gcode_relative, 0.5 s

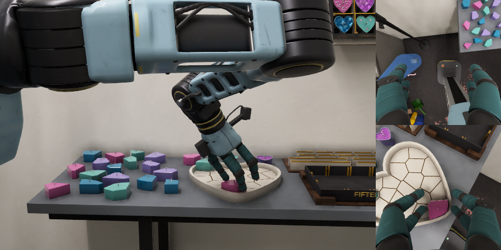R 478 -408 900, 30 -39 -87, -79 -61 0, 49, tips 19 -33 131, 19 33 131, -19 33 131, -19 -33 132. L 323 200 1214, 20 0 -98, 0 -100 0, 112, tips 19 66 131, 19 -66 131, -19 -66 131, -19 66 131. Base. Camera -357 -456 1197, 96 18 -22, 19 -98 -1

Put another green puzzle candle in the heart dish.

T1 G91 G1 X7.2 Y49.1 Z35.6 A-0.3 B0.1 C0.5 S49.8
T2 G91 G1 X-0.3 Y-0.5 Z0.2
